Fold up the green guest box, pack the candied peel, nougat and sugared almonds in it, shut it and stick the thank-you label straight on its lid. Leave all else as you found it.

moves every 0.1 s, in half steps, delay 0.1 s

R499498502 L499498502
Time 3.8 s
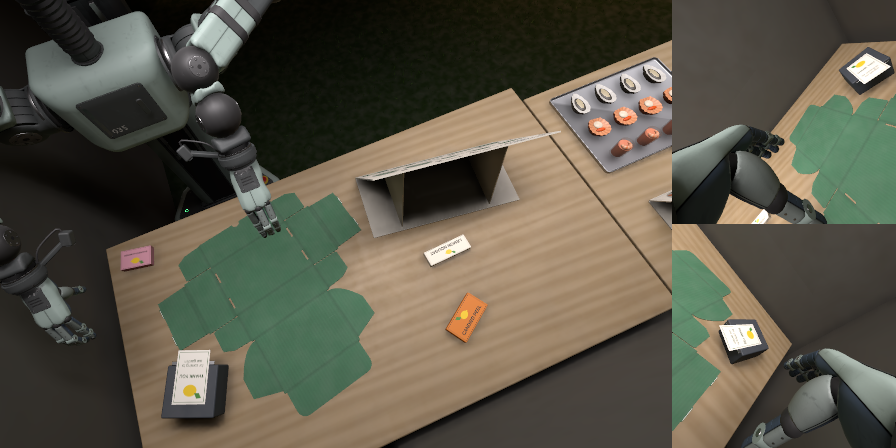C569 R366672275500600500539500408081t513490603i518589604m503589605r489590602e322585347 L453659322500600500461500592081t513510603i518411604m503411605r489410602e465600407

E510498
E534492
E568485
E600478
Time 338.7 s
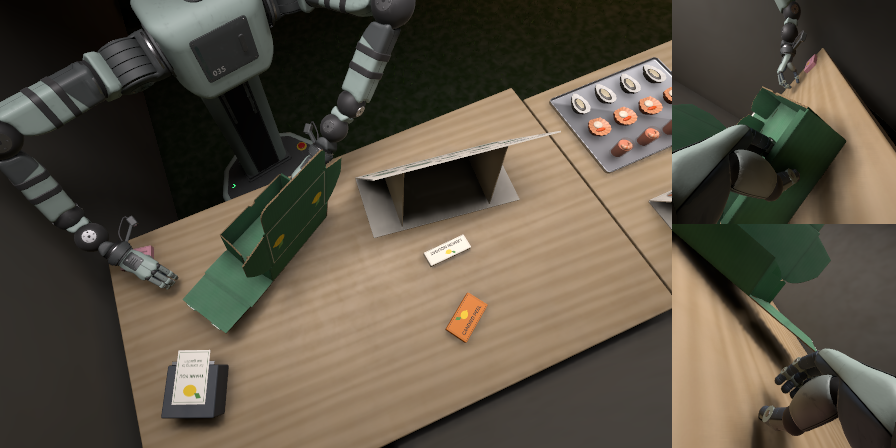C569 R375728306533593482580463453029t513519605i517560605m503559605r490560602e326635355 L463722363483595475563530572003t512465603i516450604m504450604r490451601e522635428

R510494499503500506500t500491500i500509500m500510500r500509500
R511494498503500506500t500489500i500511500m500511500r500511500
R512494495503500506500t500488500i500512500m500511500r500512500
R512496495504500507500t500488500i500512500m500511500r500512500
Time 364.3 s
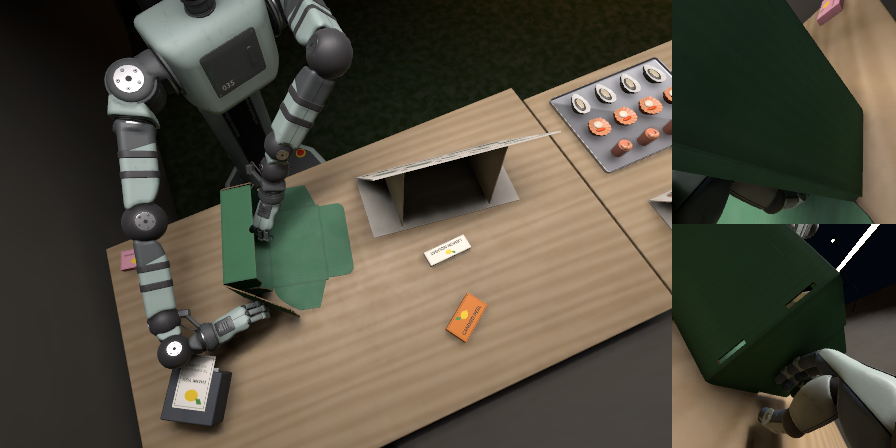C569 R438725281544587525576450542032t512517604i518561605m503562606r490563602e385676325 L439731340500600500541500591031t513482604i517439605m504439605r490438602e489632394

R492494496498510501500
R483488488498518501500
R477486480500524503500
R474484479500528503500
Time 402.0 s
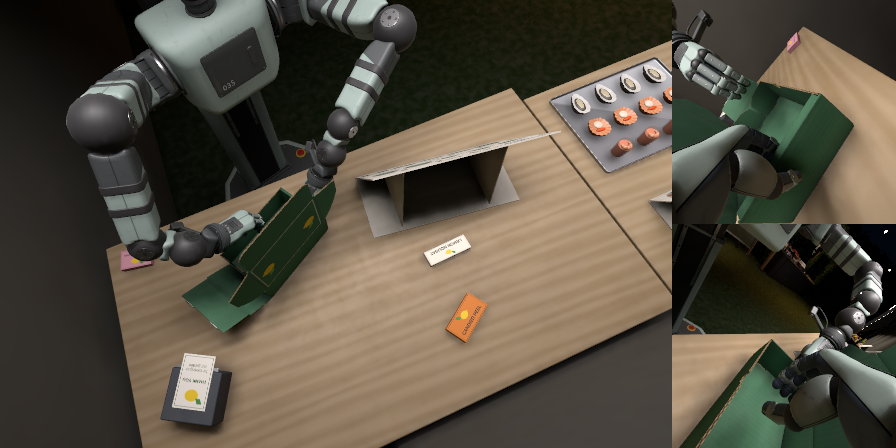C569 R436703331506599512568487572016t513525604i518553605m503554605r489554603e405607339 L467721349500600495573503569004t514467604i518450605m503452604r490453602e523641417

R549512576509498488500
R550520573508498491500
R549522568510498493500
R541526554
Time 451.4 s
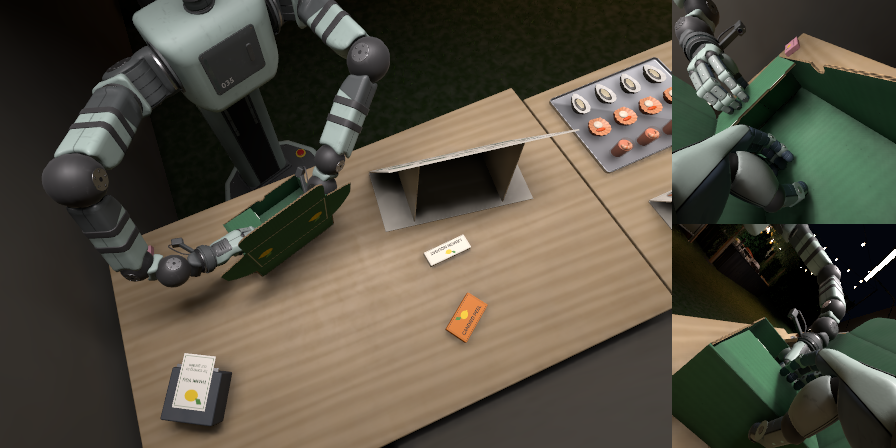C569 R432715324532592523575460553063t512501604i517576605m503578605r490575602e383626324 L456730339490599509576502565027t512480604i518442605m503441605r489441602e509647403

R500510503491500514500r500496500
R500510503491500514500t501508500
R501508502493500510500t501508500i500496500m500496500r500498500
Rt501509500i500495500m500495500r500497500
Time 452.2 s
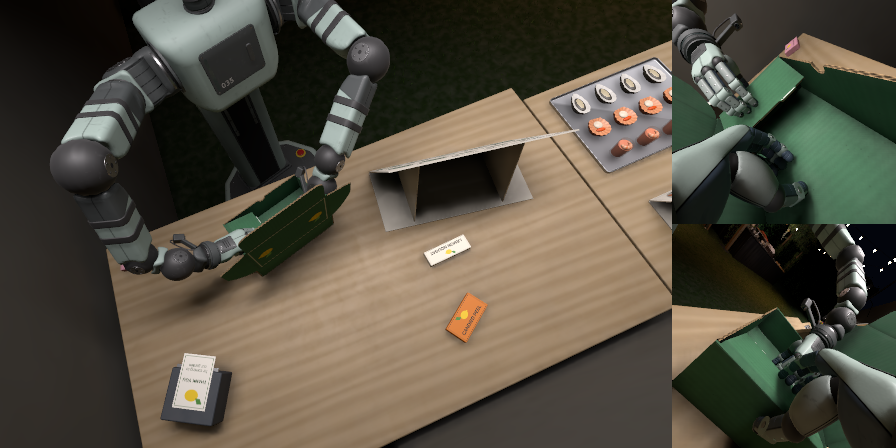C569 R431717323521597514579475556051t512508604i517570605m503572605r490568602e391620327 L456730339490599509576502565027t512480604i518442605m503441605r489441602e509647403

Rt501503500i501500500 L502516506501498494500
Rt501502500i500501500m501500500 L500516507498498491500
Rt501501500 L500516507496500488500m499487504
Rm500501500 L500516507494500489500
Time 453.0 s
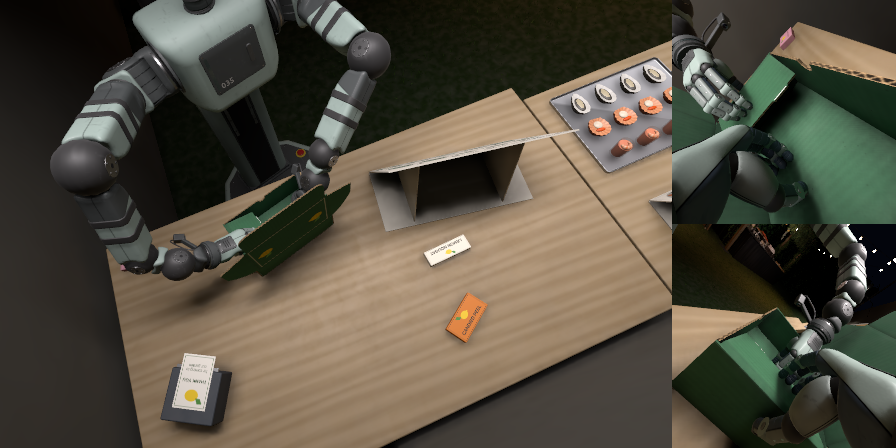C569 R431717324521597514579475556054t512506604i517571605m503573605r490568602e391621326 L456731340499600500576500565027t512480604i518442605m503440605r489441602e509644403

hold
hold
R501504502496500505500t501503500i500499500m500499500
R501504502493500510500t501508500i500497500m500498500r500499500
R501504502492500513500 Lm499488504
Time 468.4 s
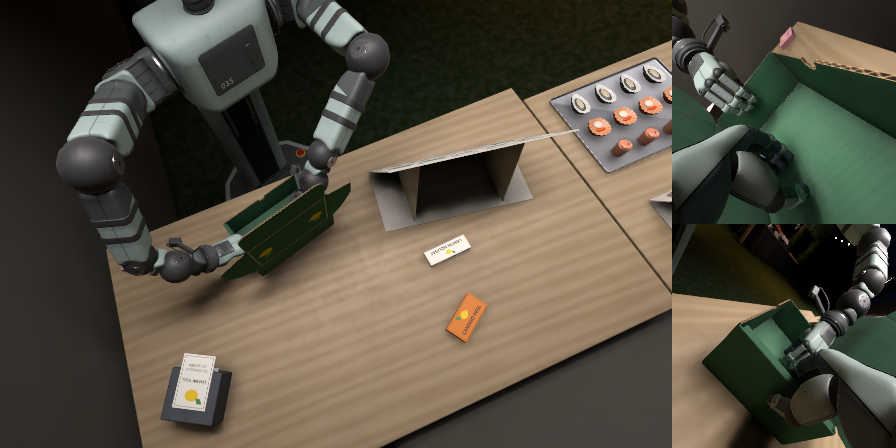C569 R427721320512599509580486559003t513533602i517548604m504549604r490550601e394619328 L455731339500600501576500565028t512482605i518441605m503442605r489441602e509644403

L506516508t501500500m500499500
Lm500499500
L506516508t501500500
Lm500499501
Li499502500
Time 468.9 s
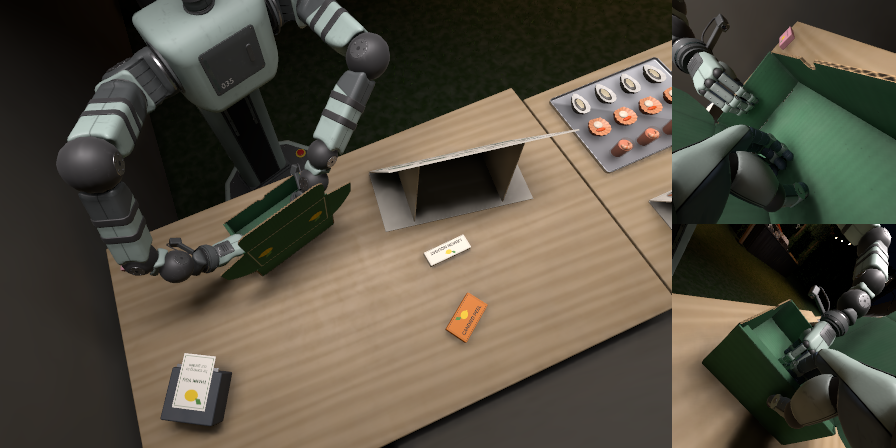C569 R427721320511599509580486559003t512533602i517548604m504549604r490550601e394619328 L456731339500600501576500565028t512481605i518440605m503441605r489441602e509644403

R502500503496500505500 Lt501499500
R504500505491500512500
R504500505489502516500
R502502503488502517500
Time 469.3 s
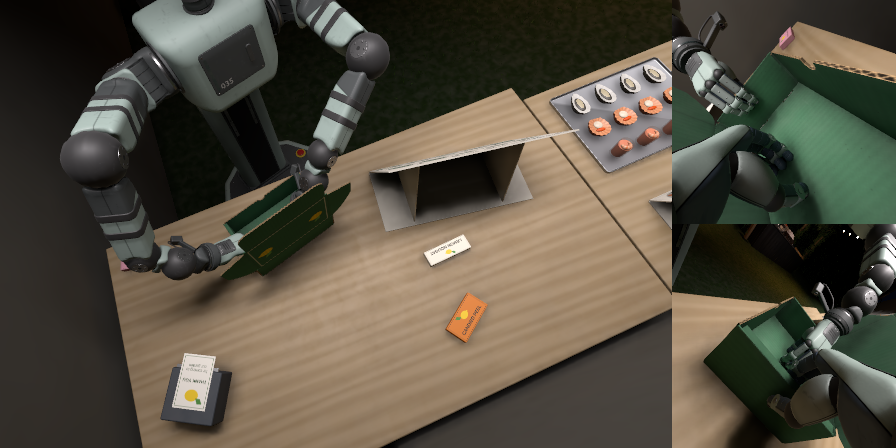C569 R427721321506600505580492560003t512532603i517548604m504549604r490550601e397618329 L456731339500600501576500565028t512481605i518441605m503441605r489441602e509644403

R502502503488500517500 Lt502498500
R502504503489500516500 Li500502500
R501504502489502516500
R501504502489502516500 Lm501499500
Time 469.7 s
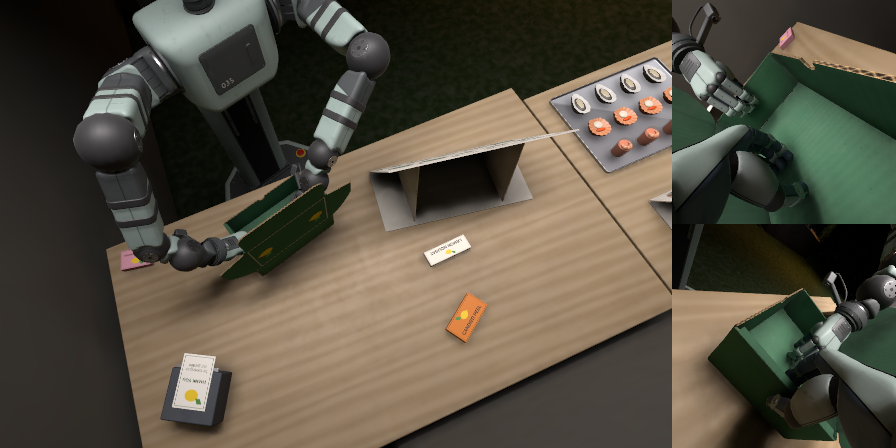C569 R427721321497600498580504560003t512532603i517547604m504548603r490549600e404613333 L456731339499600501576500565028t512481605i517440606m503441605r489441602e509644403

R500504500493500510500 Lt502498500
Li500503499
Rt505535478i500480490m500490496
hold
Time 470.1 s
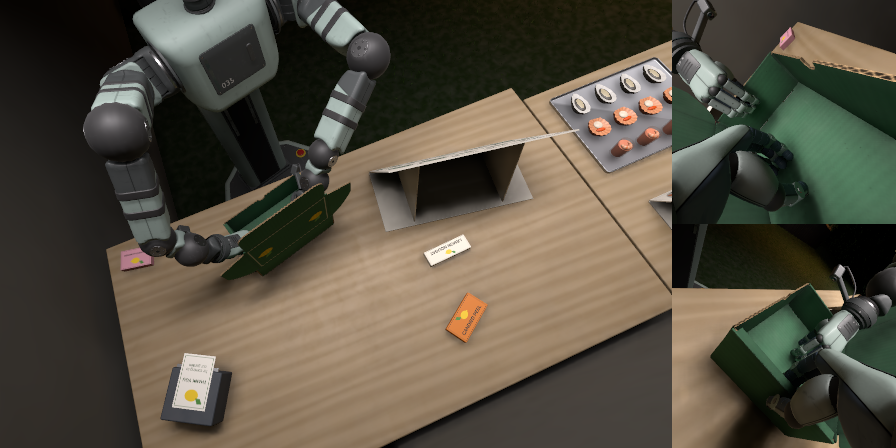C569 R427721321490599493580512559004t512532603i517547604m504548603r490549600e408611336 L456731339499600501576500565027t512480605i518440605m504440605r489441602e509644403

hold
Rt505533481i500481491m501491497 L502500506t501498500r500502500
R500504500500502500500t503528485i500485493m501493497r500497499 L498482507t500495500i500503500m499504500r500505500
R500502500500502497500t502524489i500487495m501495498r500498500 L483460508497500502500i500503501
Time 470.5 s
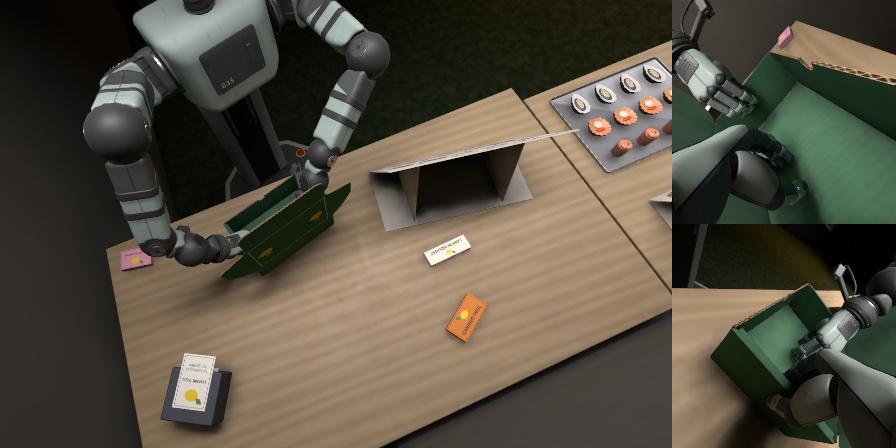C569 R427721321490599493580512559004t512531603i517547604m503548604r490548600e408611336 L456730340500600502576498565025t513479604i518443605m504440605r489442602e509643403

R497500500502500496500t502522490i500489495 L464446512494500505500m500505500r500504500
R497500502502500496500t501520492i500490496m500496499 L449448516493500508500t499500500i500500501m500502500
R498500501502502496500t501519492i500490496m500496499 L443452518492500509500t500493499i500503499m500502500
R498500501503502498500t501518493i500491497m500497499 L437456512491500512500t500499500i500501500
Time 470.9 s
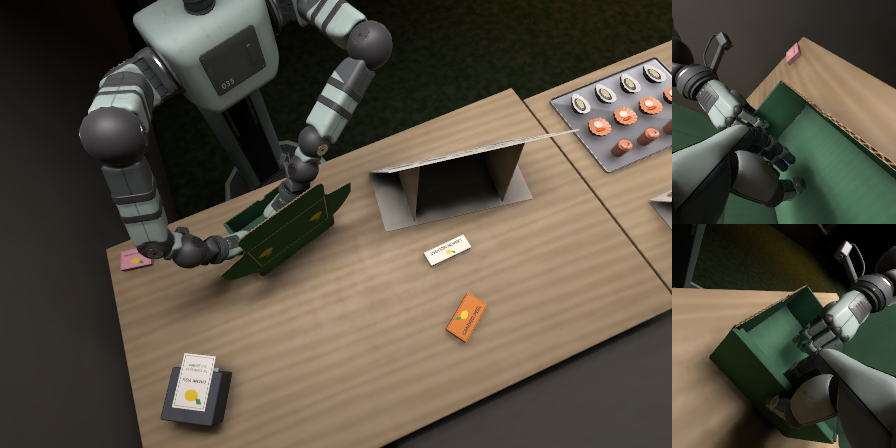C569 R427721321493600494580509559005t512531604i517547604m504548604r490549601e407612336 L448720342496600498576504565018t512475604i518446606m503445605r489446602e509638404

R498500501505500496500t501517493 L435460504490500513500t500497499i500503499e496504495
R498500501504500495500i500492497 L434466495486500515500t500502500i500499500m500502500
R500500503502500496500t501516494 L434472489486500515500
R500500503502500496500 L434480479490500513500i500499500
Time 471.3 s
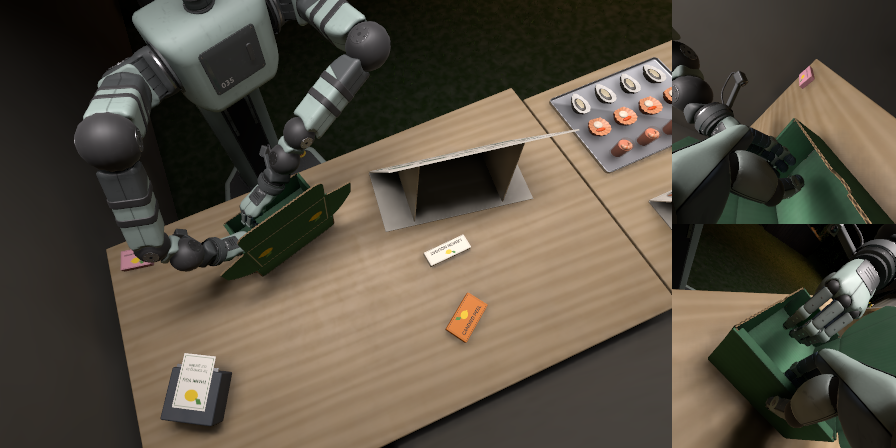C569 R427721320496600497580505559005t512531603i517548605m503549604r490549601e405613334 L436713342488599491575515565013t513473604i518448605m503446605r489446602e508637403

R500498503502500496500t501515494 L438490471490500510500
R500498503502500496500m500497499 L451502474
L470510483495500504500
R501498502502500499500 L487506492
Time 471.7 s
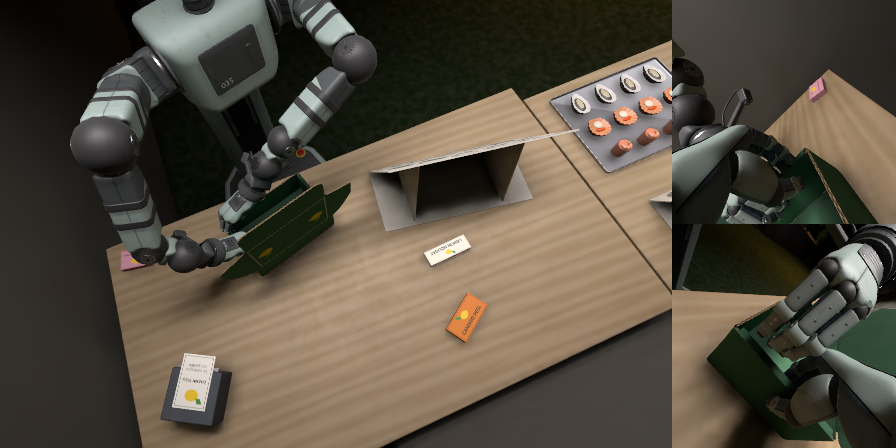C569 R427721321499600499580502559005t512531604i517548605m503549604r490549601e403613333 L422711336481597484573525563014t513474604i518447605m503447605r489446602e501641398

hold
L501498502500500500500
hold
L500500503
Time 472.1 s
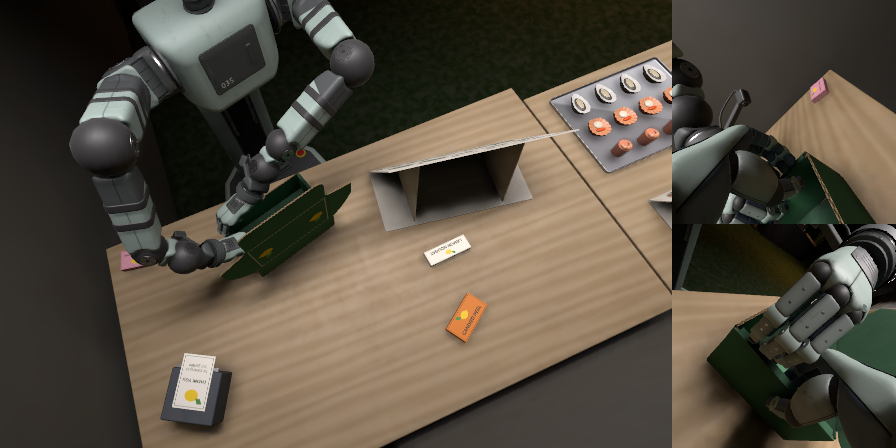C569 R427721320499600500580501559005t512531604i517548605m503549604r490549601e402614332 L421712335480597484573526563014t513474604i518447605m503447605r489446602e500642397

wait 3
L501500504
hold
hold
L512486516
L528470531e536484525
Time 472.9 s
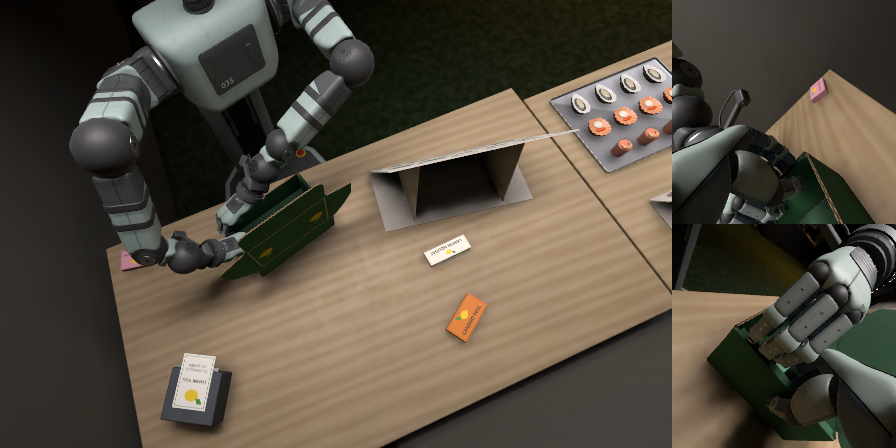C569 R427721320499600500580501559005t512531604i517548605m503549604r490549601e402614332 L421712335480597484573526563015t513474604i518447605m503447605r489446602e500642397

L550458543497496502500
L568454551495494504500
L581458554495494504500
R500500503 L585468556498494504500
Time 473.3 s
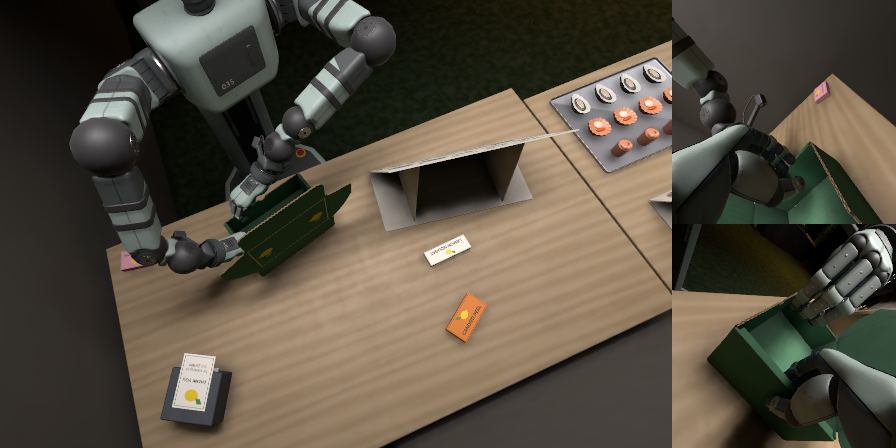C569 R427720321499600500580501559005t512531604i517548605m503549604r490549601e402614333 L433703344479596481571528565014t513474604i518447605m503447605r489446602e511637406

L586480555498494504500
L588490557497494502500e566504591
L588498557497494502500
L589500555498494504500
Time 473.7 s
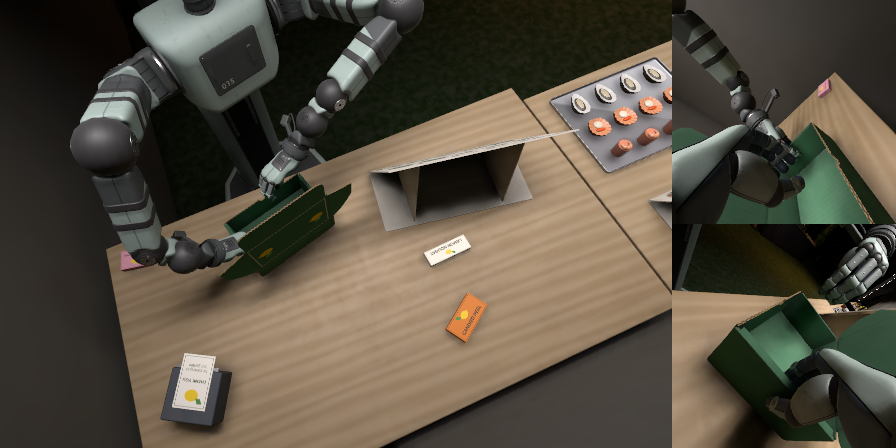C569 R427721321499600500580501559005t512531604i517548605m503549604r490549601e402614332 L451699356478595477567532567014t513474604i518447605m503447605r489446602e526634424

L584506552498494504500
L576520545497496502500
L568546537498496501500
L558566531498496501500e516550551
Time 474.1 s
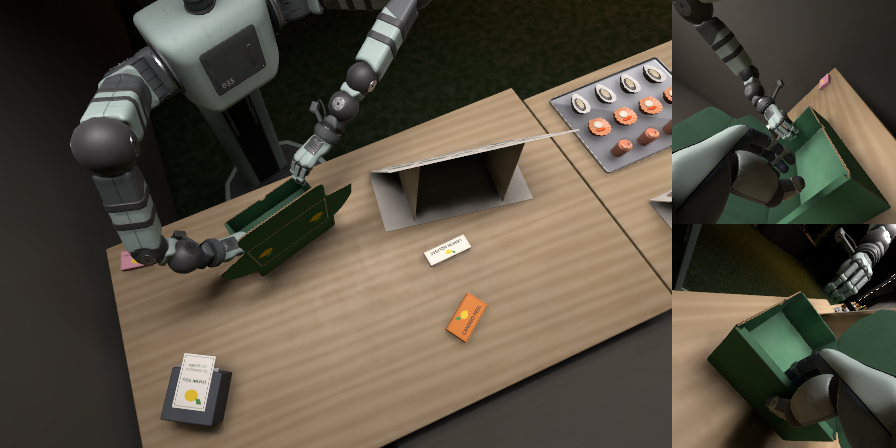C569 R427721321499600500580501559005t512531604i517548605m503549604r490549601e402614332 L469702365477594474564535569014t513474604i518447605m503447605r489446602e535637444

L546566525498498501500
L532552519
L516528511
hold
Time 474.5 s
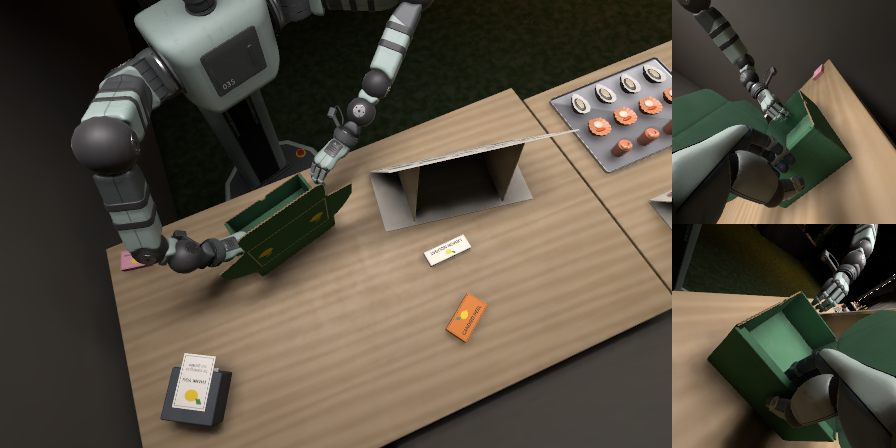C569 R427721321499600500580501559005t512531604i517548605m503549604r490549601e402614333 L478715370476593473562536570014t513474604i518447605m503447605r489446602e537646453

L498500501
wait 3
L497498500
hold
L499498498
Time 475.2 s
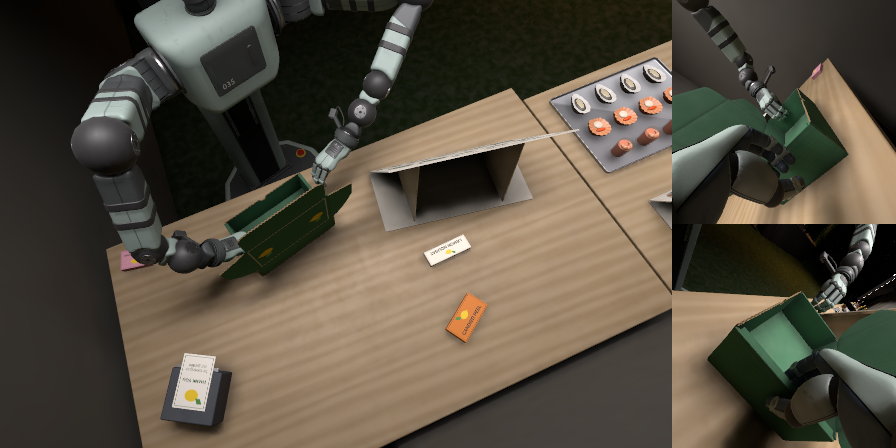C569 R427721321499600500580501559005t512531604i517548605m503549604r490549601e402614333 L478715370476593473562536570014t513474604i518447605m503447605r489446602e537646453

hold
L498498501
hold
Lt504499501i500496501m500499501
Lt523489498i501480501m500489504r500495501
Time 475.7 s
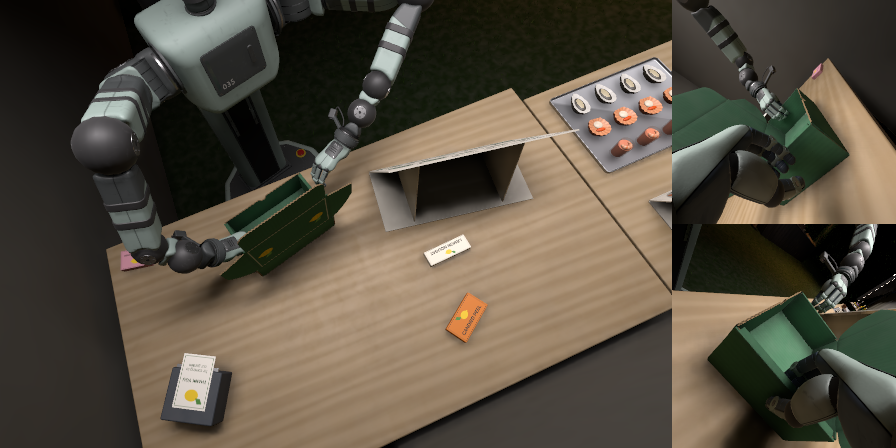C569 R427721321499600500580501559005t512531604i517548605m503549604r490549601e402614333 L478715370476593473562536570014t513474604i518447605m503447605r489446602e537646452

Lt539474487i503455494m500461503r498477503
Lt539459473i504445483m500438490r497453496
Lt519452464i503456479m501442482r496444484
Rt502518494i500495498r500500501 Lt499460467r498456479
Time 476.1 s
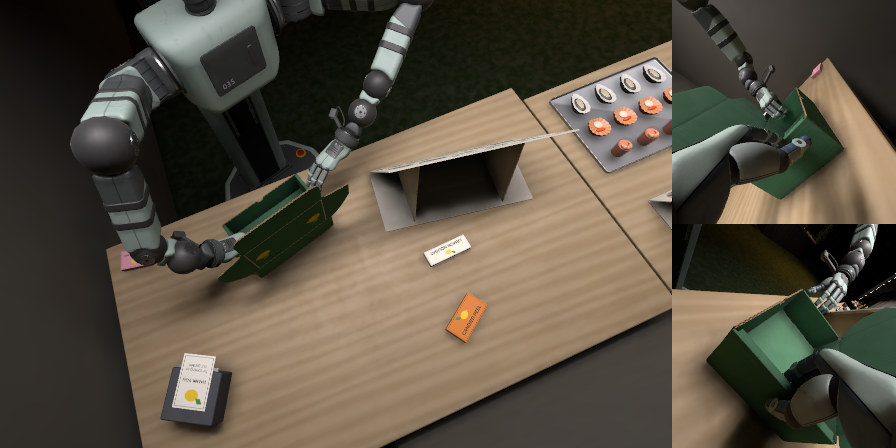C569 R427721320498600499581502559006t512529604i517546604m503548604r490548601e402614333 L478716370477594474562535570025t550453595i520416604m503415610r488425605e537646453

Rt505523492i500497499 Lt489475480i502478482m500473483r499478485
Ri500499500 Lt493491493i501491491m501473481r500492493
Ri500499499r500499500 Lt494497499m501472478r500495495
L489500496m502472477
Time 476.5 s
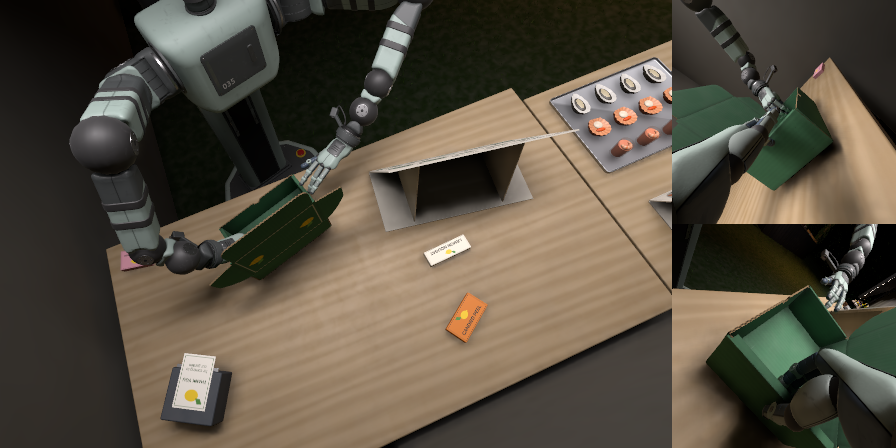C569 R426721319498600499581503559009t510522605i517541602m503546603r490548602e402614333 L479715371476593472561536570014t550414563i522380582m502394603r486382586e538646454

Rt504526491 L492502499502502499500t497499500m503470470
Rr500499500 L496502501m503474471
L497502502m504481476
R497498500498500501500 L498500501502500499500m505492486
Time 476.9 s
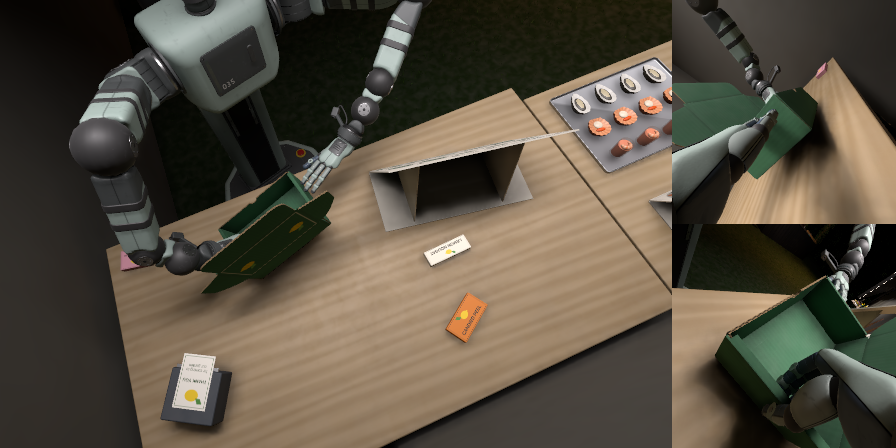C569 R426721319498600499581502559008t511523605i517541601m503546603r490547601e401614332 L480715371475592471560538570027t546413563i522379581m500367580r486378582e538647456

Rt503522493i500496499r500499500 L497500500t500499499m505498496
R497496500t503518494i499492497m500498499 Lm504500500
Ri499489496m500496498r500497499 Lm500507513
R500500503500500500500 Lm498510517
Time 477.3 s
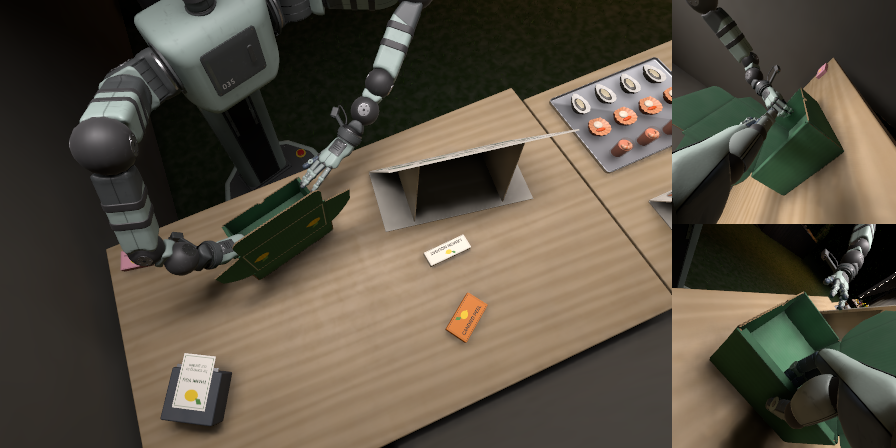C569 R426721319498600499581503559005t511530604i517547604m503548604r490548602e402614332 L480715371475592471560538570030t547413562i522379581m506360568r486378582e538647456

L499502498t501500500
Ri500489495 L500506493502506499500
R498500501 L500510487502512499500m499502503
Ri500489495 L500512477502516496500m500502502
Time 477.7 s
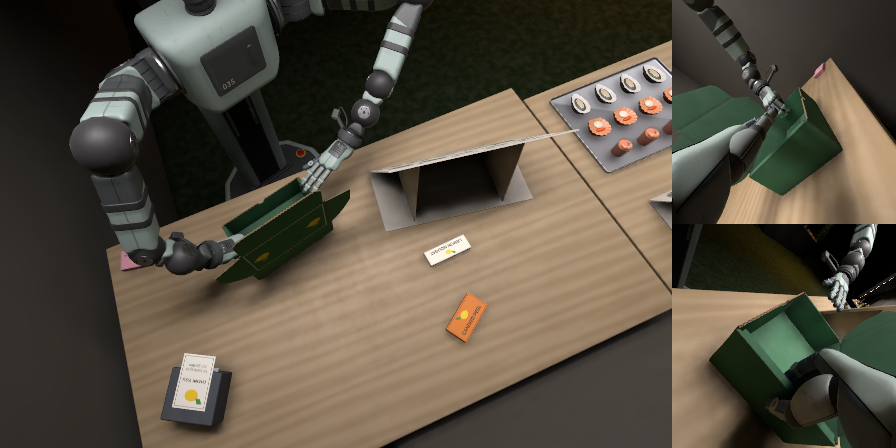C569 R426721319498600499581503559005t511530604i517546604m503547604r490547602e402614333 L480716370475593473562537569026t548413562i522379581m504370584r486378582e538647454

L501518472502516496500m500501501
L501522472503516498500t499500500m500501501
L502524479503514498500
Rt502515495i499488495r500497499 L502520486
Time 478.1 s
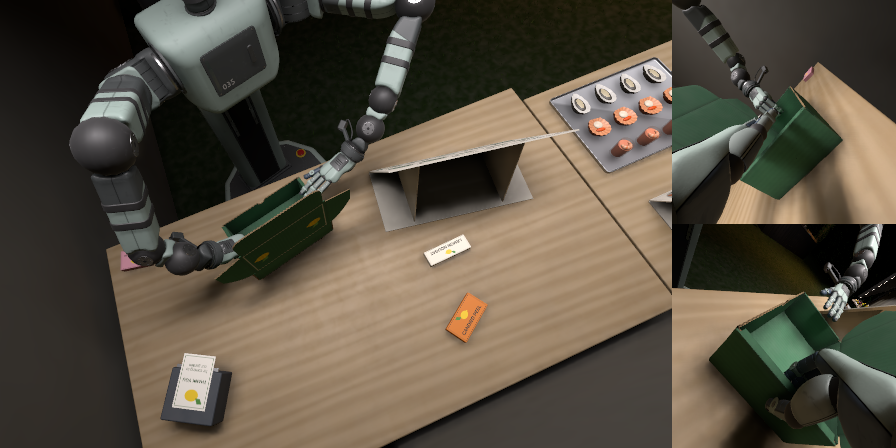C569 R426721319498600499581503559005t511530604i517546604m503547604r490547602e402614333 L480720364474594478571534562025t547413562i522379581m504371586r486378582e536647445

L501514494500504500500
hold
hold
L500500500
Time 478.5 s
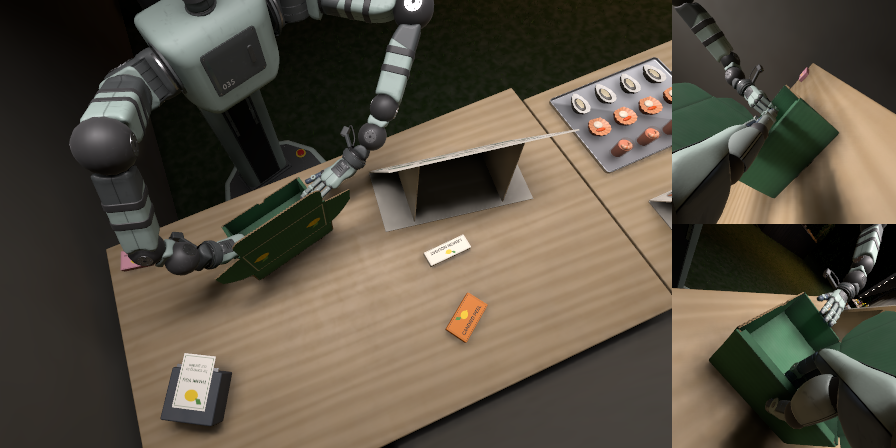C569 R426721319498600499581503559005t511529604i516546604m503547604r490547602e402614333 L481723363474594479573534560025t547413562i522379581m504371586r486378582e535648441

hold
hold
L500500503
Rt502515495i500488494r500497499 L500504503
L500510503
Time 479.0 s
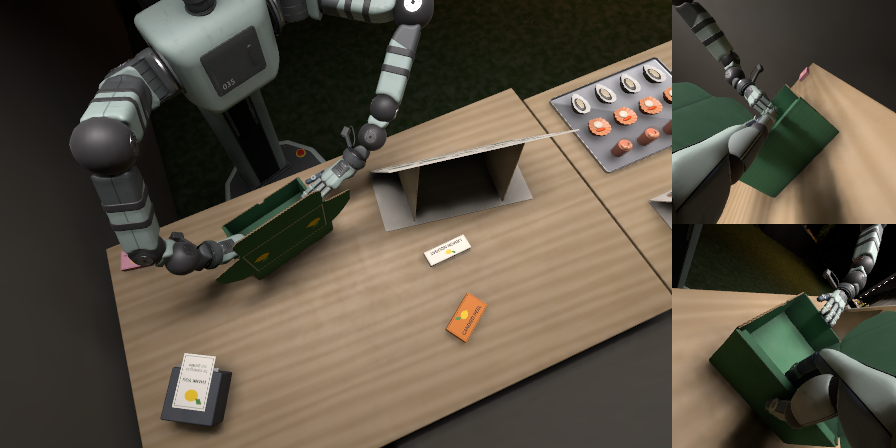C569 R426721319498600499581503559005t511529604i516546604m503547604r490547602e402614333 L481723362474594479573534560025t547413562i522379581m504371586r486378582e535648441

L500514503
L500514503
L500512503
L501514504r500500499
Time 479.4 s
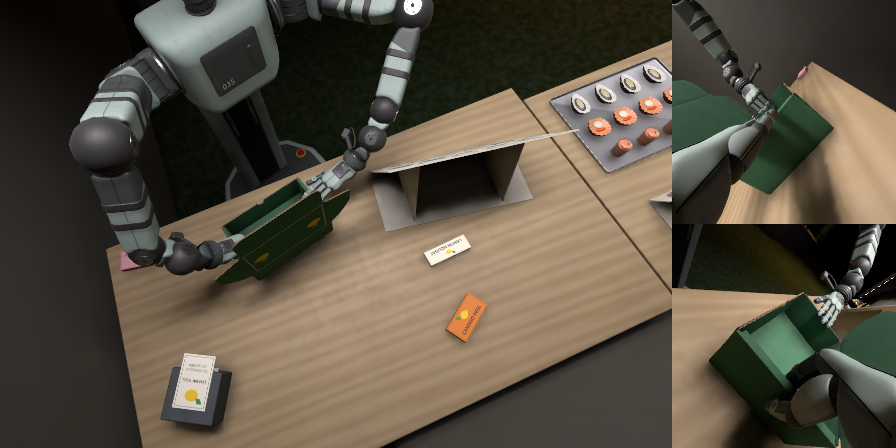C569 R426721319498600499581503559005t510529604i515545603m503547604r489546602e402614333 L481726363474594479573534560025t547413562i522379581m504371586r486378582e535650441

L502516503m500500499
Ri502487494r501496499 L502516503i500501502r500502502
L502514503m500501501r499501502
L502516506
